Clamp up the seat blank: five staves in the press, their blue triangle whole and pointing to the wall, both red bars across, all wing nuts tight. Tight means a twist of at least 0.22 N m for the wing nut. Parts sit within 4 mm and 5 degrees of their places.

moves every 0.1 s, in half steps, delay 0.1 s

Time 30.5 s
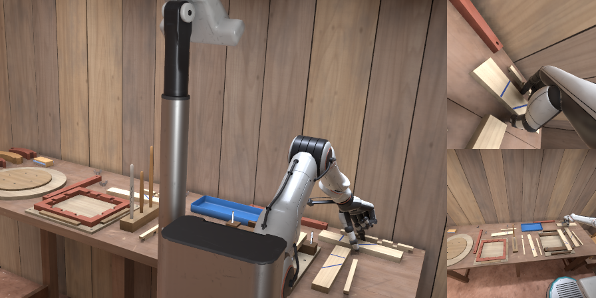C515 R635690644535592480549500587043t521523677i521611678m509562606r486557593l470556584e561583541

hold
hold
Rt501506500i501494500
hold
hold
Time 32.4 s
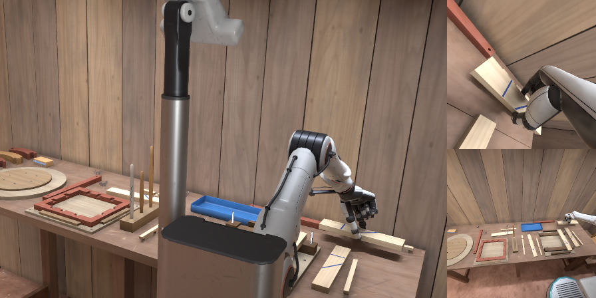C515 R635678644535592481549499587031t521530676i521602678m509562595r486558585l470557577e559578538

Rm500501496r500501497l500501497
hold
Rm500502498r499502498l500501498
R495480496500496500500
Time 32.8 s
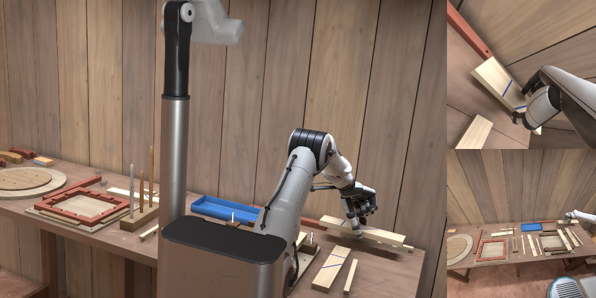C515 R635676644535592480549500587031t521530676i521602678m509563590r486558581l469558573e559577538

R487456494500486500500
R470442489500474500500i505467491m500500499r500502499
R444448478500468500500
R427462473499466502500
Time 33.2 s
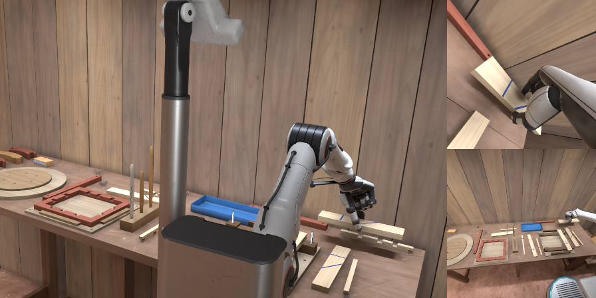C515 R632669643537591484540500592032t521530676i521603678m509564589r486560580l469559573e557571533

R421476471499464504500
R423488470499464504500
R424492468499464504500
R430496470499466504500
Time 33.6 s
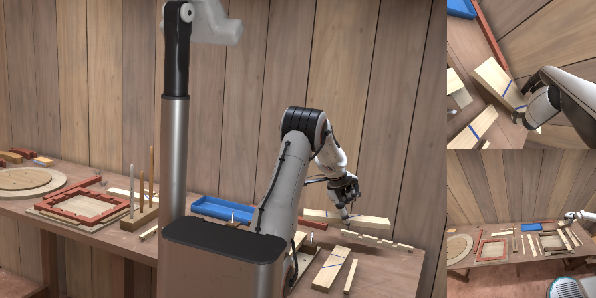C515 R615663638540591495513500599032t521530676i522603678m509564589r486561580l469559572e551559522

R441498473499470504500
R447500475498472506500
R448498478498472506500
R448498478499472504500
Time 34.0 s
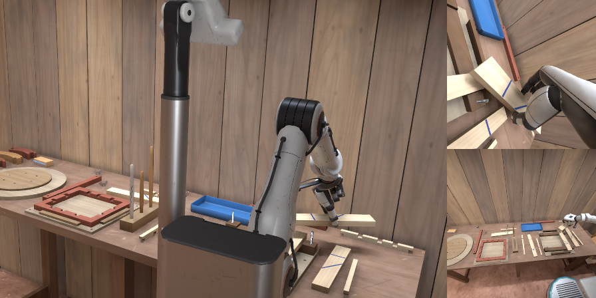C515 R601663632540592505487501599032t521530676i522603678m509564589r486561580l469559572e546552513

R444498476499470504500
R439498475499466504500
R433498473501464504500
R431500472501464504500
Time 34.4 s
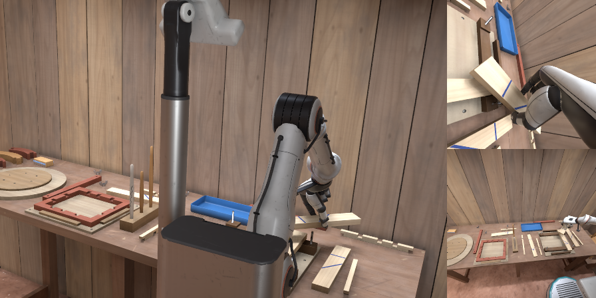C515 R588663628537592514463501593032t521530676i522603678m509564589r486561580l469559572e544549507

R431500472498464506500
R431500472496464505500
R430500470497464503500
R425498470499462504500
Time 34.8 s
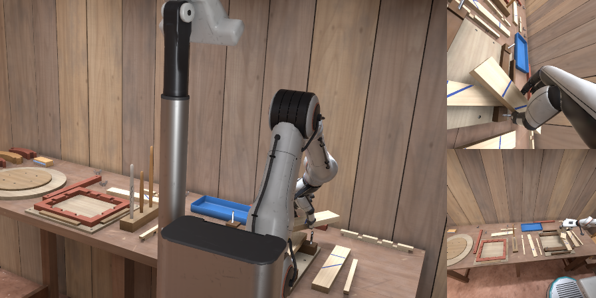C515 R575663623532592522443501582032t521530676i522603678m509564589r486561580l469559572e542548504

R427500471499464504500
R426504469497464503500
R422512467497464503500
R422524467497464503500
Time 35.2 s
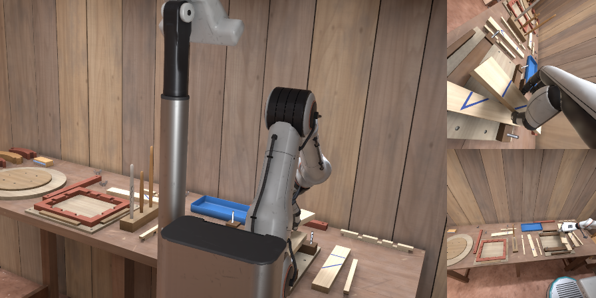C515 R559663617525592529422501563032t521530676i522603678m509564589r486561580l469559572e539546500

R434538471497470503500
R458548481497482503500
R480542490499492504500
R494522494
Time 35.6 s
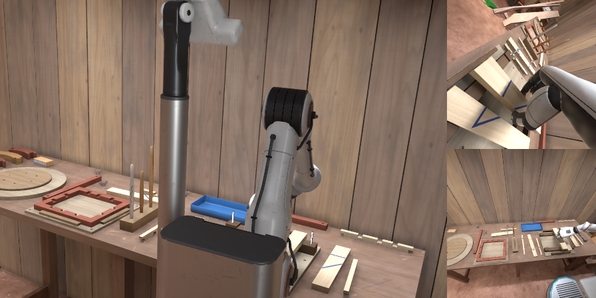C515 R545671612518593532411502545032t521530676i522603678m509564589r486561580l469559572e538547502

hold
hold
R499498497
R499502497
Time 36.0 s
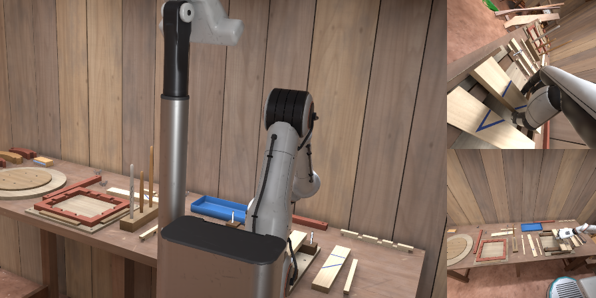C515 R544674611517593532410501544032t521530676i522603678m509564589r486561580l469559572e539547504

R499512502498500499500
R499520504
R501520503
R503512503
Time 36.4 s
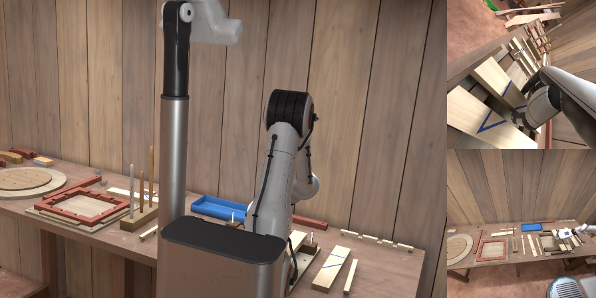C515 R543678612517594531410501544032t521530676i522603678m509564589r486561580l469559572e540549507

R505504506
R503502505504500499500
R502506501507500498500
R501506496
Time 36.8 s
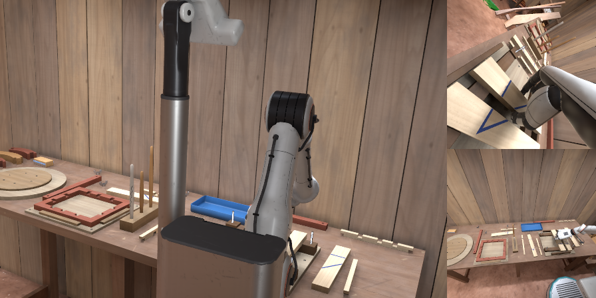C515 R544680614517593532410501544032t522530676i522603678m509564589r486561580l469559572e541549509

R501502496503500499500
hold
hold
R497502501t501518496i501481496
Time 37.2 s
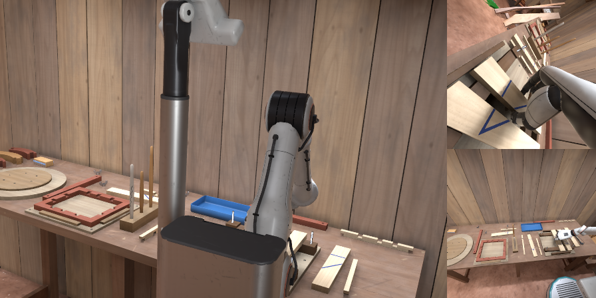C515 R544680613518592535410501544032t522530676i522603678m509564589r486561580l469559572e541549509

R494502505t500502500i500498500
Rt500499500i500501500
R497500501499500497500i501503500
R496496501494498492500t500500499
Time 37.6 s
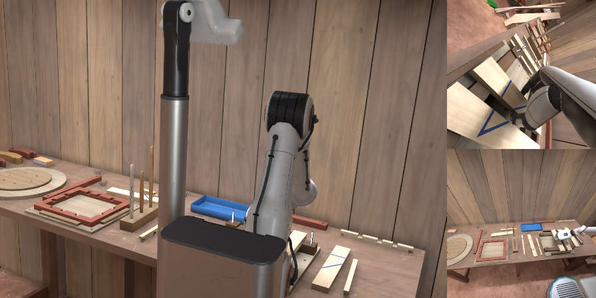C515 R543681614518592534410501544035t522527677i522603678m509564589r486561580l469559572e540550509

R491490501491498482500t500499500i500503500
R489486503489500476500t500493500i500507500m500499505r500499502l501498503
R491484503487500473500t499492500i499507500m500498510r500500505l501497508
R503486499491502481500m500497511r500498505l500499506
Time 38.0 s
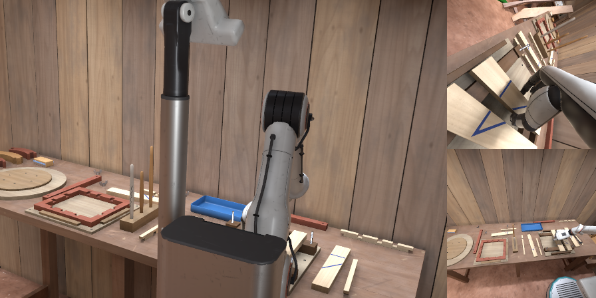C515 R542680614529591529411514543040t522524677i522607678m509563590r486561580l469558573e537549508

R516490490495502490500t500499500m500499510r500497509l500499504
R526494483497500495500m500501507l500500502
R531496480r499501505l501500502
R533498481t500501500i500498500r500500503l501500502
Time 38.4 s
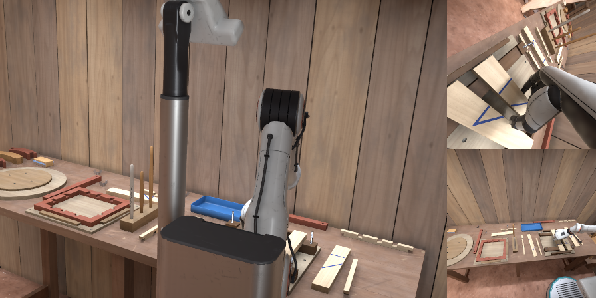C515 R545678613538589524413525543047t521520676i521614678m509561603r486557590l469556580e535548507

R533500483r500500503l501500502
R518500489i500497500r500499502l500500502
R508500494m500500501l500500502
Ri500497500l500500502
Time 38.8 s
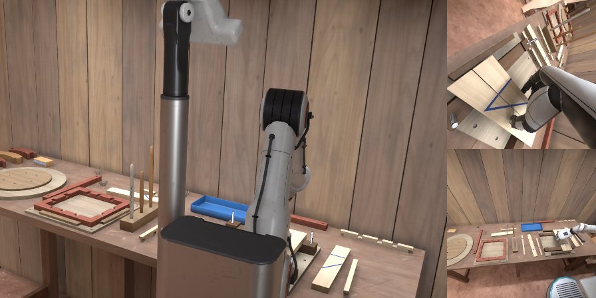C515 R551678610538589524413525543046t521520676i521613678m509562605r486558593l470556582e537547505

hold
R501498498i501498500l501499501
R498482499t500505500i500499500
R494460500i501500500
R487446502t500505500
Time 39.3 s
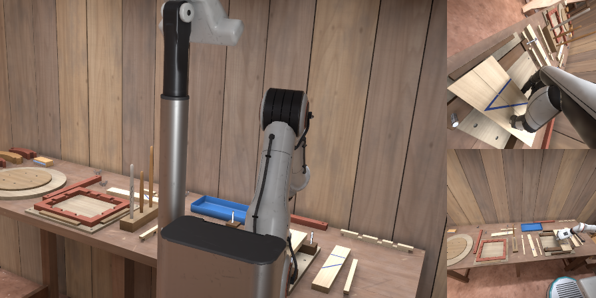C515 R551677610538589524413525543045t521521676i521613678m509562606r486557594l470555584e537547504

R481444507t500504500
R463464518497500503500t500504500
R438488531491500510500t500504500i499500500
R418506541485500514500i500495500m500500499
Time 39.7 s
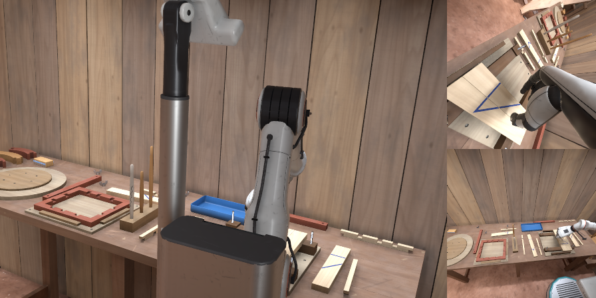C515 R546666612537590524413525543039t521527676i522613678m509562606r486557594l470555584e535546501

R412508548483500516500t501512498i501485498m500500496r500500497l500501497
R409508549482500517500t500501500i500495500m499500500r500499500l500500501
R409508549483500520500i500496500r500500501l500500501
R407510551482500524500t500503500i500495500m500500501r500500501l501500501
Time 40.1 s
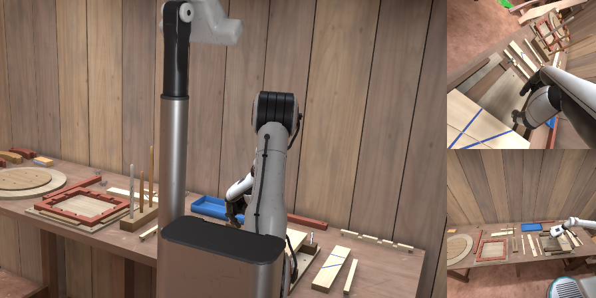C515 R527668622528595511411521540026t522536676i522602677m509562603r486557592l470556583e532551514

R409512549482500524500t501516497i501483497m500500496r500500496l501501496
R409514549482500524500t500501500i499499500m500500501r500500501l501500500
R410512547482500524500t500492501i499505501r500500501l500500501
R407510549482500524500m500500503
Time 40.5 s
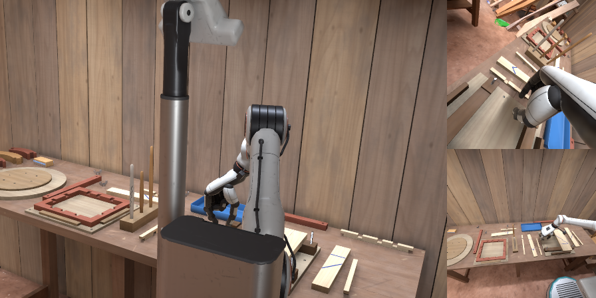C515 R505671632513599496408513537014t522543675i523594676m509562602r486557591l470556582e529563532

R409510549485500522500t500494501l500500501
R411514550485500521500
R414518549488500519500
R427524538491502514500
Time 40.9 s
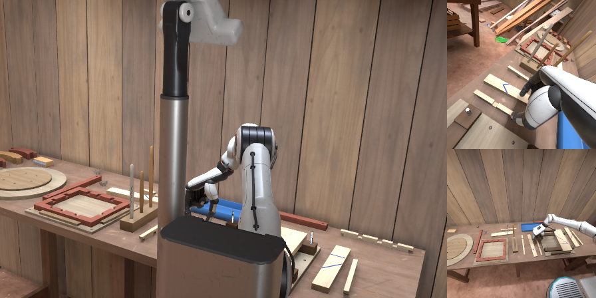C515 R484674642498598481407505535031t522530677i522602678m509562605r486557594l470556585e524581548

R451532524498502508500
R473526513
R492512504503500505500
hold
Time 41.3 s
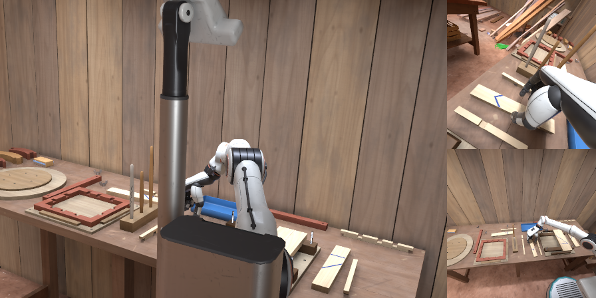C515 R472680648493597476406502535031t522530677i522602678m509562605r486557594l470556585e520596555

R503496499
hold
hold
hold
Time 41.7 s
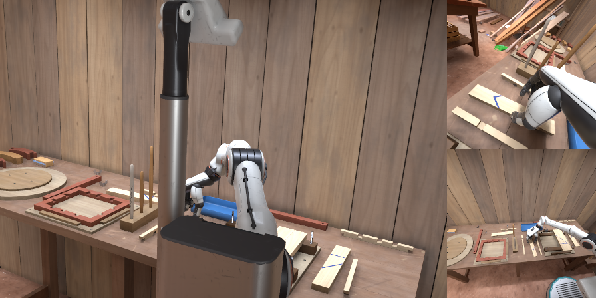C515 R471680648491597477406500535031t522530677i522602678m509562605r486557594l470556585e520596555

R503496497
hold
hold
hold
R505514491501502498500
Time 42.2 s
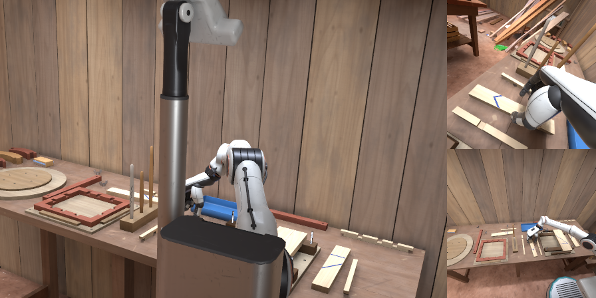C515 R472680648491597477406500535031t522530677i522602678m509562605r486557594l470556585e521596555

R507530485
R502538486
R500538492
R499532496
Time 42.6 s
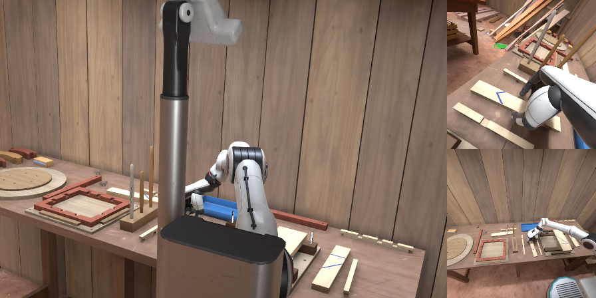C515 R472687646492597477407501536031t522530677i522602678m509562605r486557594l470556585e521595555

R501522496
R501510496
hold
hold
Rt500506500i500496500
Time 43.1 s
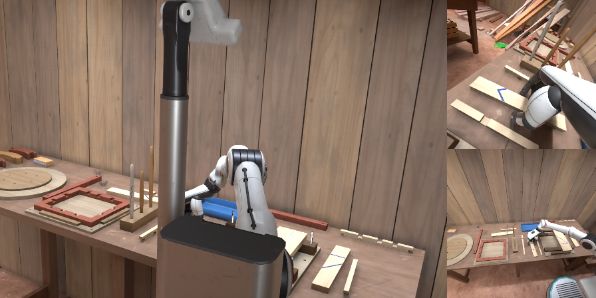C515 R472691646492597477407501536031t522530677i522602678m509562605r486557594l470556585e520597556

hold
Rt500507500i500495500
R501502498t499506500i499495500
Rt499506500i499499500
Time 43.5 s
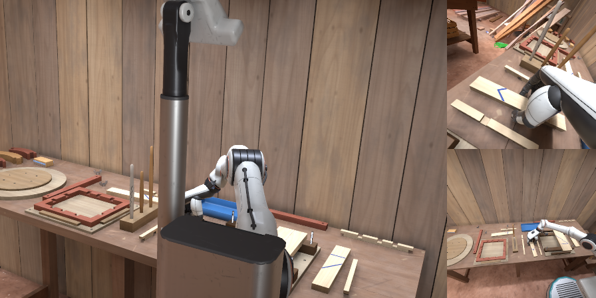C515 R472691646492597477407501536024t522535677i522599678m509562605r486557594l470556585e520597556

Rt499506500i500501500
Rt499506500
R501496496t499507498i500494499
R501484496t500519495i502481496m500500497r500500497l500500497
R503462497t502528490i504470491m500499495r500500496l501500496
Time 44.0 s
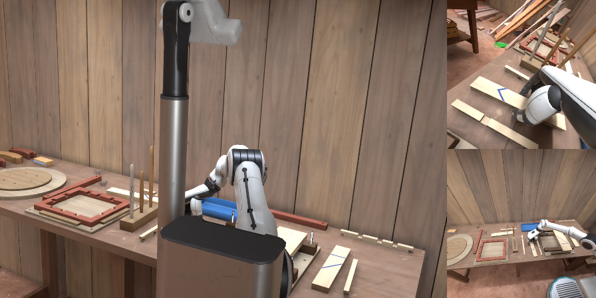C515 R472691646492597477407501536020t522539677i521599678m509562605r486557594l470556585e520597556

R505440497t503529491i504470491r500500496l501501496
R503432497t503531489i504468489m500500495r500500496l501501496
R499438497m500500495r500500496l501501496
R499456497r500501496
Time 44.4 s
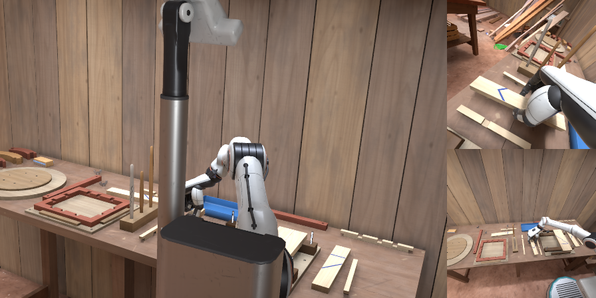C515 R473678646492597477407500536018t521540676i521597678m509561598r486557587l470557579e521591553

R501478496500500500500m500500496r500501496l500501497
R501494496m500500496r500501496l500501497
hold
Rm500501496r499501497l500501497
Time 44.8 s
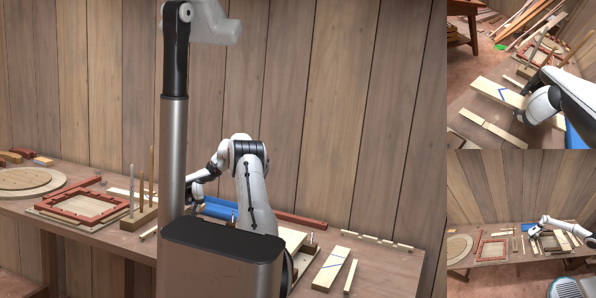C515 R473676646492597478407501536018t521540676i521597678m509561593r486558583l470558575e521590552

hold
R501494496500502500500t503531490r499502498l500501498
R501484496500512500500m500502498r500502498l500501499
R504472495502524501500
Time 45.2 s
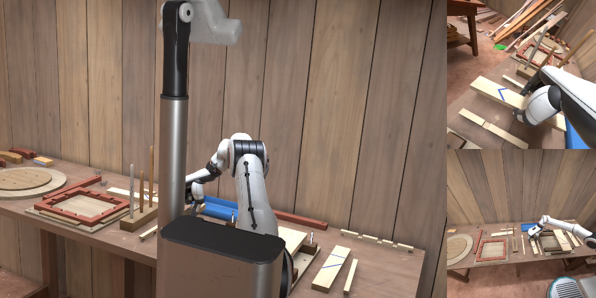C515 R473675646491597477408501540018t521540676i521597678m509563590r486559580l469559573e521588551

R511464493502530501500
R516464490502534501500
R521470488502536501500
R523474486503538499500
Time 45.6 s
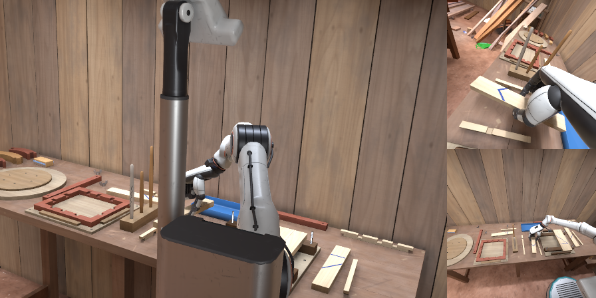C515 R475669645486597481419500559019t521540676i521597678m509564589r486560580l469560572e522577545

R526480485501536498500
R526482485501536498500
R526486485501536498500
R526486485501536498500
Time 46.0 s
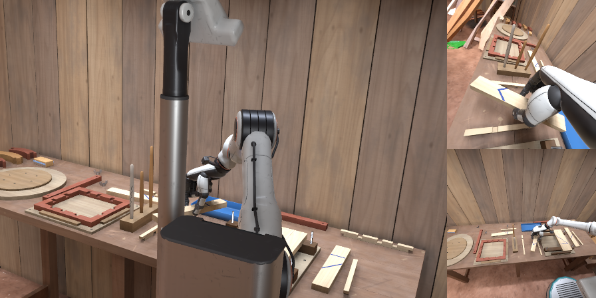C515 R480665643481597485439500580019t521540676i521597678m509564589r486560580l469560572e524565534

R526488483503536499500
R526490483503534499500
R526492483501536498500
R526494485501536498500
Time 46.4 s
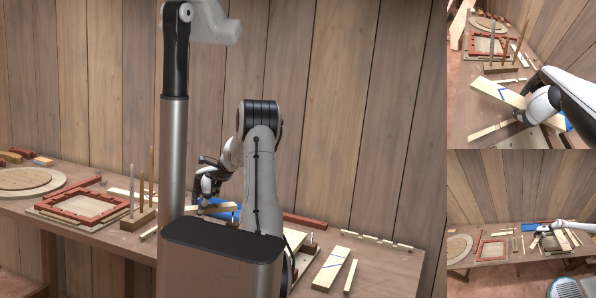C515 R486664640477597492464499593019t521540676i521597678m509564589r486560580l469560572e525557524

R523494486501534496500
R523494486499536496500
R521494486499534497500
R521494486501530498500
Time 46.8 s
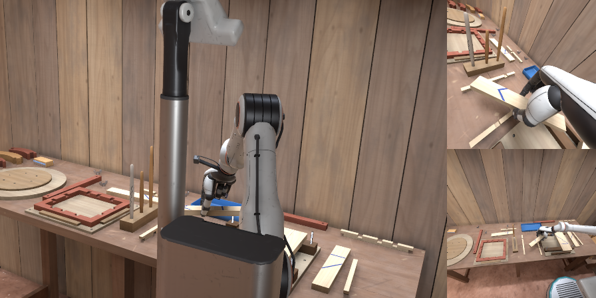C515 R491663638477597498492500600019t521540676i521597678m509564589r486560580l469560572e524552516

R519496487501528496500
R516496488499528496500
R518496489499528497500
R520494489499526497500
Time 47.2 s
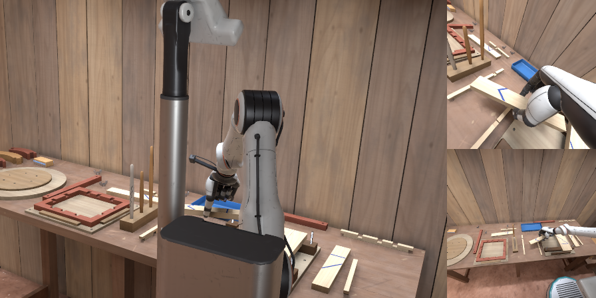C515 R495663636477597504514500599019t521540676i521597678m509564589r486560580l469560572e523550511

R520496489499526497500
R520496489501528496500
R521498488501532496500
R523496486499536497500
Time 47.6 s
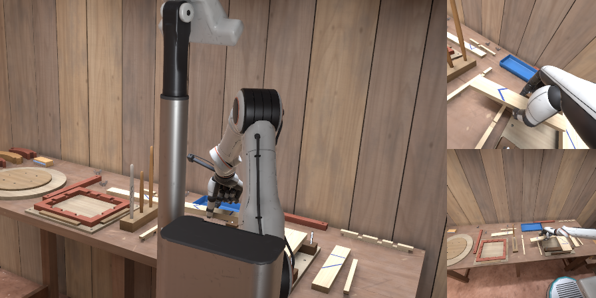C515 R500663634479597508535500594019t521540676i521597678m509564589r486560580l469560572e522548508

R525496487499538497500
R524496489499538496500
R523496488499536496500
R523496488499536497500
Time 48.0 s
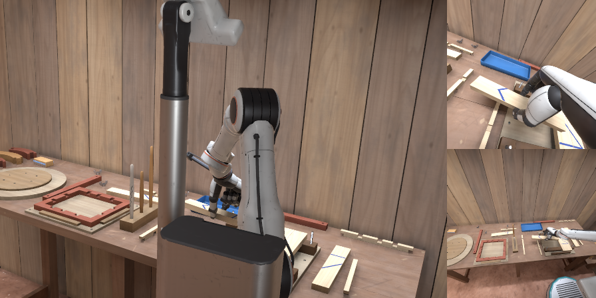C515 R505662631483598514563500578019t521540676i521597678m509564589r486560580l469560572e521548506

R523498488499536497500
R524498489499536497500
R525498487499538497500
R525498487499538497500
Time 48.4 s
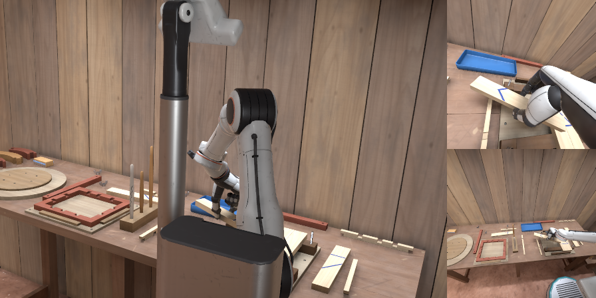C515 R510662629487598517580500560019t521540676i521597678m509564589r486560580l469560572e519548507

R525500487499536497500
R525498487499536497500
R525498487499538497500
R525500487499538497500
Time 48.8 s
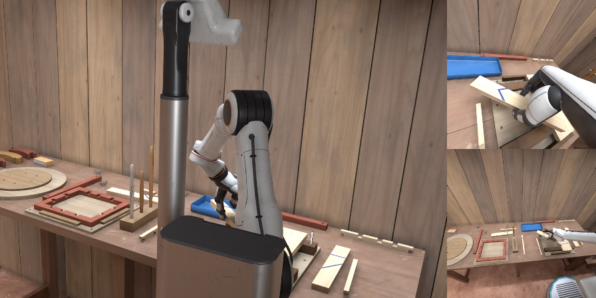C515 R516663626493598520595500532019t521540676i521597678m509564589r486560580l469560572e517550511

R525500487499536497500
R525500487499536497500
R524502489498536499500
R524504489498538499500
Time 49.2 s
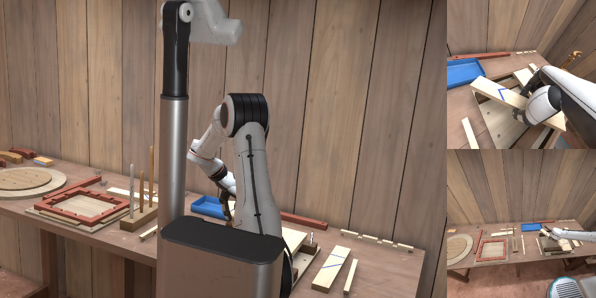C515 R521663624499598521600499509019t521540676i521597678m509564589r486560580l469560572e516552515

R525504487498538499500
R528506486498536499500
R529510486498536499500
R529514486498538499500
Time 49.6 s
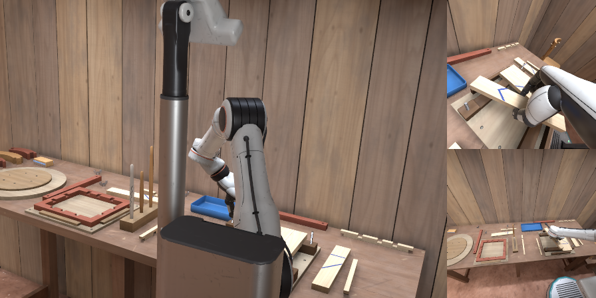C515 R527665621504598520598499480019t521540676i521597678m509564589r486560580l469560572e515556521

R525518487498536499500
R523524488498530499500
R518536489498518499500
R511534491500508500500
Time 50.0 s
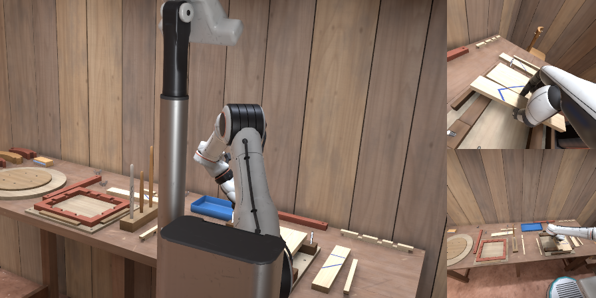C515 R532670619509598517590499456019t522540676i521597678m509564589r486560580l469560572e515561528

R504516493
R501500496
R501496498
hold
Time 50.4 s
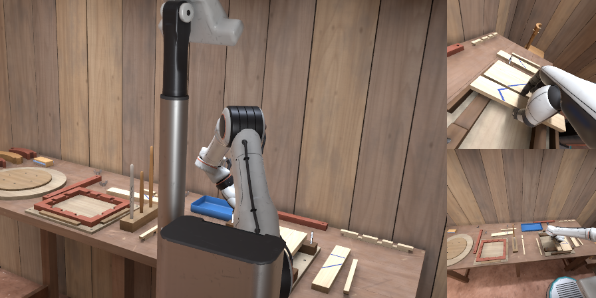C515 R533674618510598517589499455019t522540676i521597678m509564589r486560580l469560572e515563530

R501502498t502530490i505468489r500501499
R500510500
R499518502498498499500
R501518503
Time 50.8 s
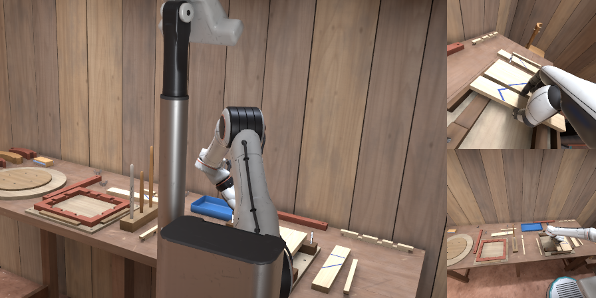C515 R533677618510598516589498455019t521540676i521596678m509564589r486561579l469560572e515564531

R503512503
R505502504502500501500
R503500503504500499500
R502504501507500498500
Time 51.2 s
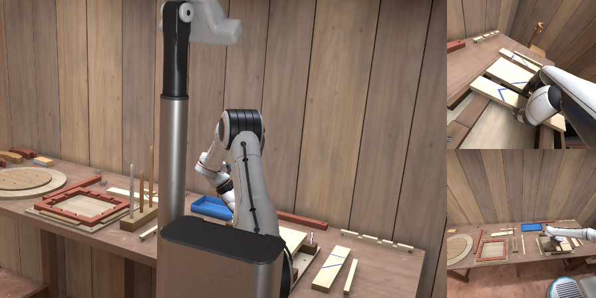C515 R533679619510598516590498455019t521540676i521596678m509564589r486561579l469560572e515565533

R501506498
R503502499
hold
hold
R499498504503500499500t502517496i503482496
